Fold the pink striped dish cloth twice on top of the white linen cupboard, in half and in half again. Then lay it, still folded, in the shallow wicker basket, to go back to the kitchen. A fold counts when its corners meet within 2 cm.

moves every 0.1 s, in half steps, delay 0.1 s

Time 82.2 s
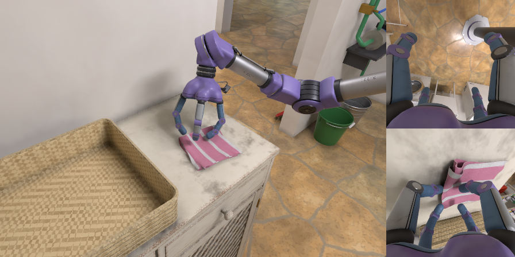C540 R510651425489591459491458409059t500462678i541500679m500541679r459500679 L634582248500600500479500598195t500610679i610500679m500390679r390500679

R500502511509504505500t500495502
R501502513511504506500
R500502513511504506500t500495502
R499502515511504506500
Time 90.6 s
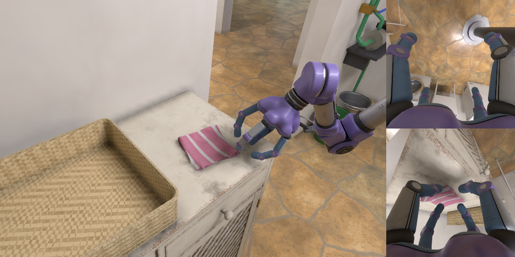C540 R548645407447585502438462431060t500460679i540500678m500540679r461500679 L634582248500600500479500598195t500610679i610500679m500390679r390500679

R426492476487528500500
R424490476488534498500
R424492474488538498500
R427494468490540498500
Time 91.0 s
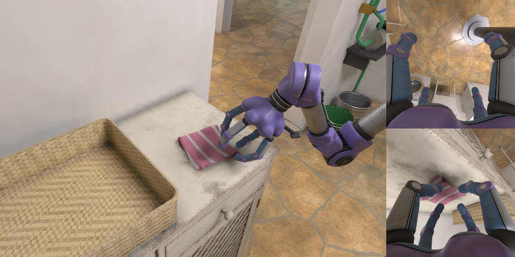C540 R535643403448585504426458447060t500460679i540500678m500540679r461500679 L634582248500600500479500598195t500610679i610500679m500390679r390500679

R430496465490540498500
R433498462489538500500
R434502460491534501500
R436504461493530502500
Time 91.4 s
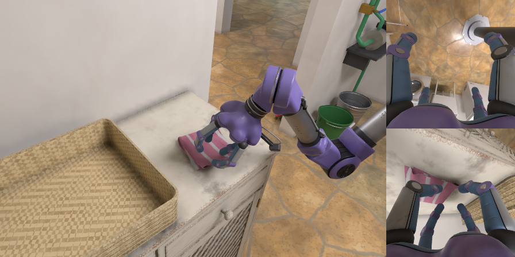C540 R520643396453588511414457474060t500460679i540500678m500540679r461500679 L634582248500600500479500598195t500610679i610500679m500390679r390500679

R457502473495520502500
R483500489
R497498501501502503500
hold
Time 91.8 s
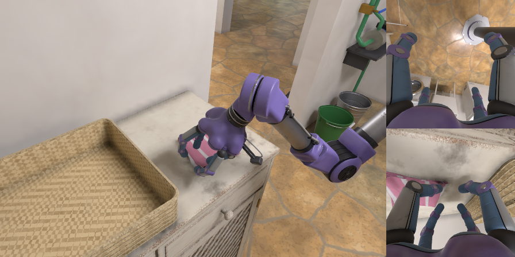C540 R511643390455588515411456489060t500460679i540500678m500540679r461500679 L634582248500600500479500598195t500610679i610500679m500390679r390500679

hold
R492512499
R485524499
R487528500
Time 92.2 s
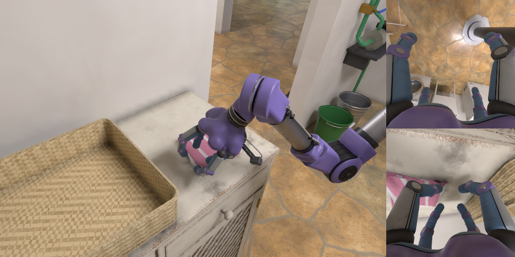C540 R510643390454588516411456489060t500460679i540500678m500540679r461500679 L634582248500600500479500598195t500610679i610500679m500390679r390500679

R494524500
R498522499
R498518499
R497510497
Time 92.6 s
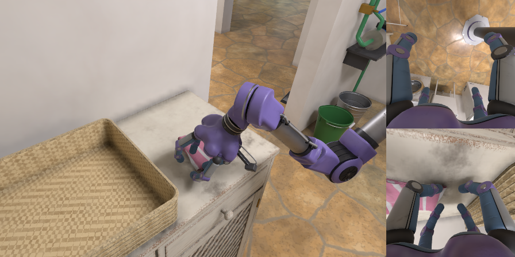C540 R508649390455588516411456489060t500460679i540500678m500540679r461500679 L634582248500600500479500598195t500610679i610500679m500390679r390500679

R494506493
R490506492t500497501
R488504491
R488504491t500496501
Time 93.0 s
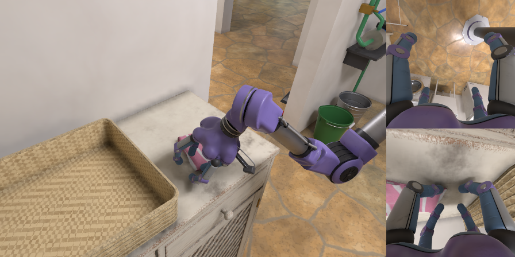C540 R507650389455588516411456488058t500463678i540500678m500540679r461500679 L634582248500600500479500598195t500610679i610500679m500390679r390500679

R490502492t500496502
R496494492t500495502
R500484494
R507468494t500496501
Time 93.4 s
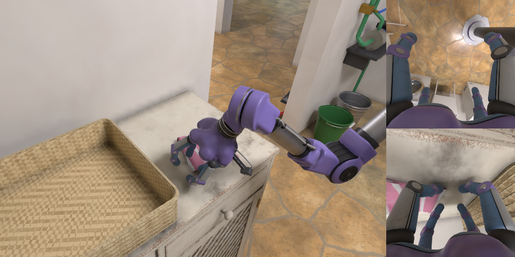C540 R505650388455588516411456488060t500460679i540500678m500540679r461500679 L634582248500600500479500598195t500610679i610500679m500390679r390500679

R512456496t500501500
R510468497
hold
Rt500501499
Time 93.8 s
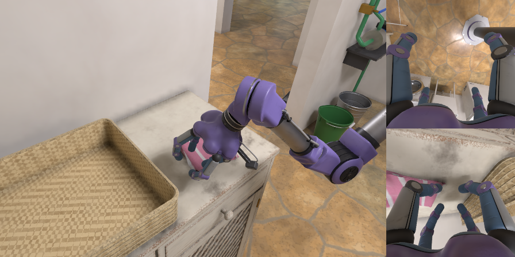C540 R507643387454588516411456488061t500459679i540500678m500540679r461500679 L634582248500600500479500598195t500610679i610500679m500390679r390500679

hold
R496498505500502500500t500495499i506500500m500506500r494500500
R478490535499510497500t500492500i508500500m500508500r492500500
R462484567500520496500
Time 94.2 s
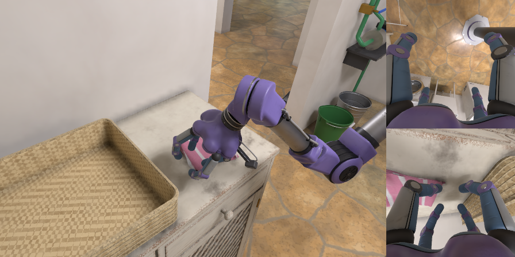C540 R506643388455588516411456490066t500457678i542500678m500542679r458500679 L634582248500600500479500598195t500610679i610500679m500390679r390500679

R455486581498524495500
R455490581499522497500
R455494581499518497500
R456500577499514497500
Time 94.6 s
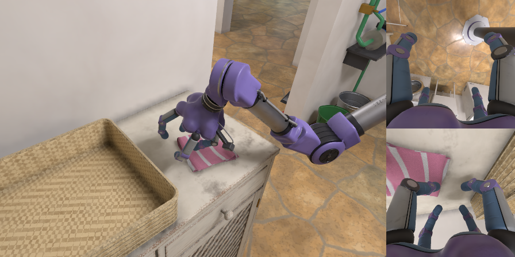C540 R497640405461589522409459505076t500452679i547500679m500548679r453500679 L634582248500600500479500598195t500610679i610500679m500390679r390500679

R461506571500510500500
R470510557500508500500
R479518539500506500500
R488522521
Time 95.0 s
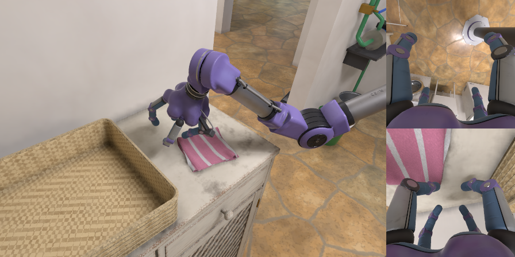C540 R490642419464590525409461512076t500452679i547500679m500548679r453500679 L634582248500600500479500598195t500610679i610500679m500390679r390500679

R491522514
R491518514
R491514514
R491512512
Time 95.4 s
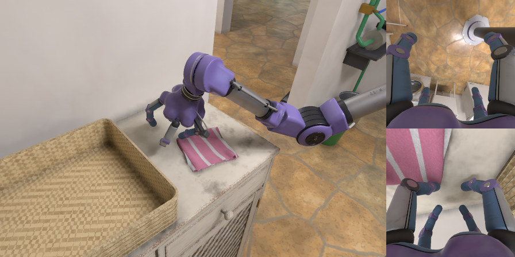C540 R487646422464590525409460513076t500452679i547500679m500548679r453500679 L634582248500600500479500598195t500610679i610500679m500390679r390500679

R494510511
R495506509
R498492506
R503474499
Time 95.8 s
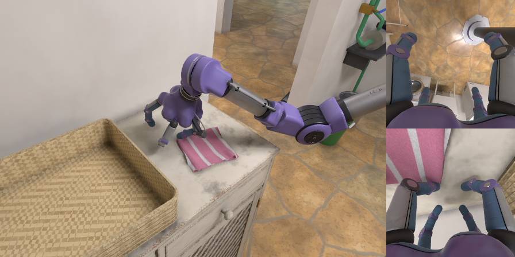C540 R486648424464590525409460513076t500452679i547500679m500548679r453500679 L634582248500600500479500598195t500610679i610500679m500390679r390500679

R518464486502502501500
R535464470506506500500
R550478457508508501500
R562492449506508500500
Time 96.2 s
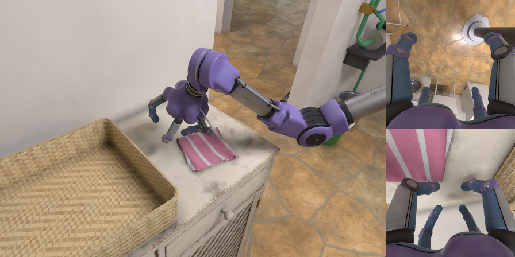C540 R491640420464589528410459514076t500452679i547500679m500548679r453500679 L634582248500600500479500598195t500610679i610500679m500390679r390500679

R575506438507508498500
R576510435507508498500
R551508455
R519504484503504499500
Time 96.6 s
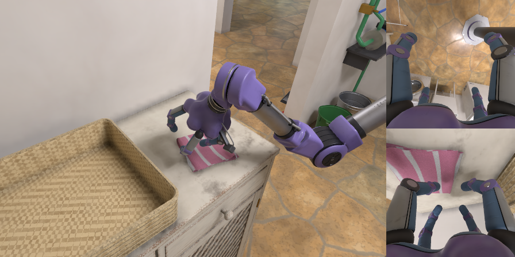C540 R506641408465587534411458516076t500452679i548500679m500548679r453500679 L634582248500600500479500598195t500610679i610500679m500390679r390500679

R503502499501502498500
hold
hold
R494516511502504494500
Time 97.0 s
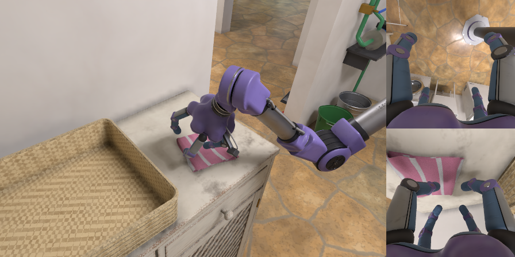C540 R507641407465587535411458517076t500452679i548500679m500548679r453500679 L634582248500600500479500598195t500610679i610500679m500390679r390500679

R489530519506510489500t500503499i496500499m500495499r505500499
R489534519507512488500t500503500i498500500m500498500r502500500
R491530512506510489500i496500499m500496499r504500499
R496526505504508491500t500499501i501500501m500501501r499500501
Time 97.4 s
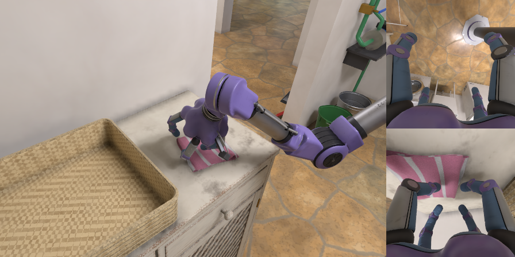C540 R505647411474588540409464522071t500454678i545500678m500545678r455500678 L634582248500600500479500598195t500610679i610500679m500390679r390500679

R497522501502506494500t500502499i496500499m500495499r504500499
R500516500t500500501i501500501m500501501r499500501
R501514498t500504500i496500500m500496500r504500500
R503510499t500503501i497500501m500496501
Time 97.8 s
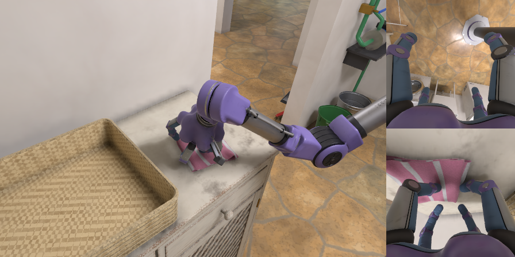C540 R505651411479588542409467524067t500457678i544500678m500544679r456500678 L634582248500600500479500598195t500610679i610500679m500390679r390500679

R504510500t500503501i496500500m500495500r505500500
R507510498t500502501i496500500m500495500r504500500
R509510499t500502501i495500500m500494500r504500500
R507510498t500502501m500495500r504500500
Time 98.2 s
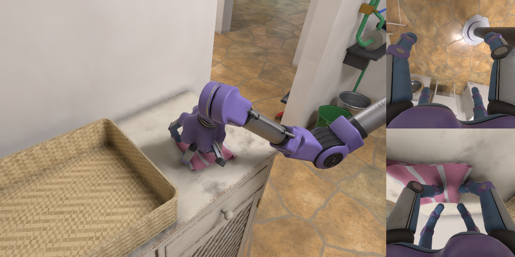C540 R506651411479588542409467524056t500464678i540500679m500539679r461500679 L634582248500600500479500598195t500610679i610500679m500390679r390500679

R507508498t500501502i496499501m500495500r504500501
R507508498t500501502i496499501m500494500r504500501
R509510499t500502502i496499500m500494500r505500500
R509510499t500502502i495499500m500494500r506500500
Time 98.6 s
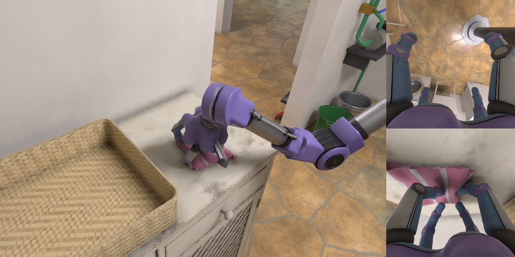C540 R507652410479588542409467524042t500470678i533501679m500532679r466500680 L634582248500600500479500598195t500610679i610500679m500390679r390500679

R509510499t500502501i495499500m500494499r506500499
R507510498t500502501i496499500m500494499r506500499
R507510498t500502502i496499501m500495500r506500500
R507508498t500501502i496499500m500496500r505500500
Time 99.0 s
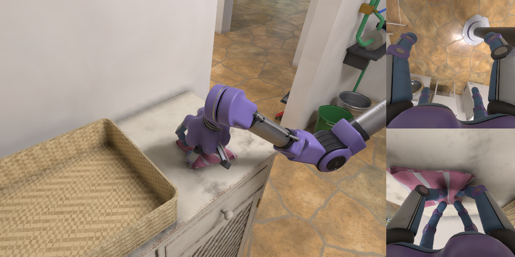C540 R509653410479588542409467524027t500478677i527501678m500525679r473500679 L634582248500600500479500598195t500610679i610500679m500390679r390500679

R507508498t500501502i496499501m500495500r505500500
R509510499t500502501i495499500m500495500r506500500
R509510499t500502502i496499500m500495500r505500500
R509510499t500502502i495498500m500495500r505500500
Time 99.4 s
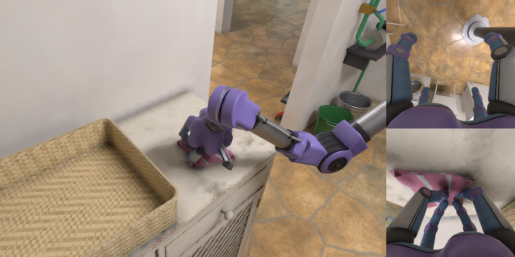C540 R511653410479588542409466524016t500484677i521503679m500520679r479500679 L634582248500600500479500598195t500610679i610500679m500390679r390500679

R507510498t500501502m500494500r506500500
R507510498t500502501i495496500m500494499r506500499
R507510498t500503501i494495500m500493499r506500499
Ri494495500m500493499r506500500
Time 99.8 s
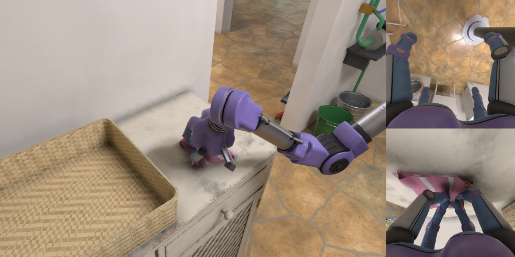C540 R512653409478588542409466524007t500489677i518504679m500515680r484500679 L634582248500600500479500598195t500610679i610500679m500390679r390500679

Rt500503501i499495499m500492498r506500499
Rt500504501m500497498r508500499
Rt500503500r510500499
Rt500499500r510500500
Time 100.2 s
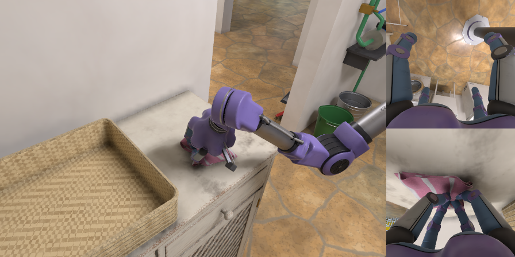C540 R513653409478588542409466524004t500492679i518505680m500515681r487500681 L634582248500600500479500598195t500610679i610500679m500390679r390500679

Rr511500498
Rt500505498i494495497m500491496r510500493
R500508500t500508496i489495495m500487493r515499489
R500502500t500518490i475495485m500473483r529499478
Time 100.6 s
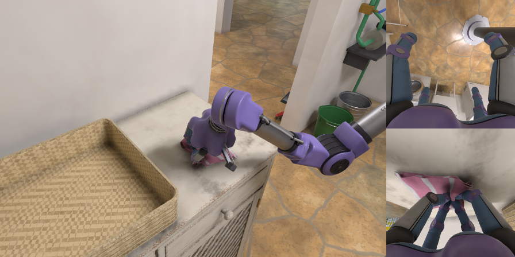C540 R512653409478588542409466524002t500492679i518505679m501514680r490501683 L634582248500600500479500598195t500610679i610500679m500390679r390500679

R500492500500498504500t500528480i462495472m500459469r543499464
R502476501501496509500t500532475i456495464m500454461r549499456
R504460500501492513500t500532475
R504452500501488513500
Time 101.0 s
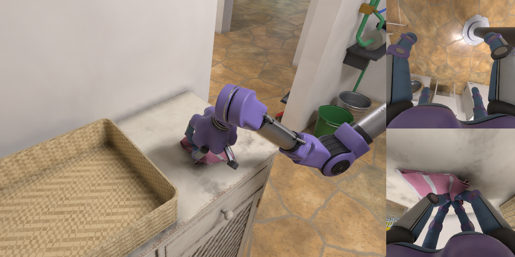C540 R513650409474587542410462522000t500493678i516505678m500513679r490502681 L634582248500600500479500598195t500610679i610500679m500390679r390500679

R504450501504486512500
R502452501504486512500
R502458501505486510500i457495465
R500474500
